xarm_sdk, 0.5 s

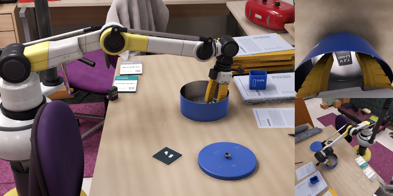R 549 547 14, -10 -18 -98, 88 -48 0, 61. Camera 1458 -886 1007, -58 65 -49, 76 65 -3
arm.set_servo_cartesian([549.0, 547.3, 13.9, -179.9, 12.0, 61.5])
arm.set_gripper_position(470)

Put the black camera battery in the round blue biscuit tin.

arm.set_servo_cartesian([534.2, 539.7, 104.5, -179.8, 11.0, 63.8])
arm.set_gripper_position(403)
